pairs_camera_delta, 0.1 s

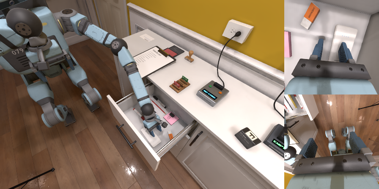R -325 -91 508, 2 63 78, -79 49 -37, 94. L 83 229 819, 31 85 44, -79 48 -37, 46. Camera 818, -2 -63 -78

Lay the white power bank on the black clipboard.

R: position x=+0 y=+0 z=+0 | L: position x=+0 y=+0 z=+1 rotation rx=+0.3 ry=+0.1 rz=-0.1 grip=-1
